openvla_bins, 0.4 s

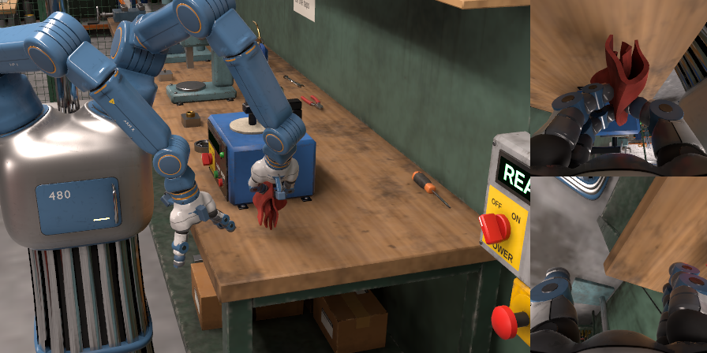R -138 140 1561, 24 83 50, 67 -51 53, 115, tips 0 -71 116, 15 70 118, -15 71 117. L 12 26 1684, -13 54 83, -97 9 -21, 7, tips 0 15 113, 16 -14 115, -15 -13 115. Camera 1682, 0 -92 -40

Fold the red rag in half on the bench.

128 128 128 128 128 128 255 128 128 128 128 128 128 128 128 128 128 129 126 139 126 130 0 128 128 128 128 128 128 128 128 128
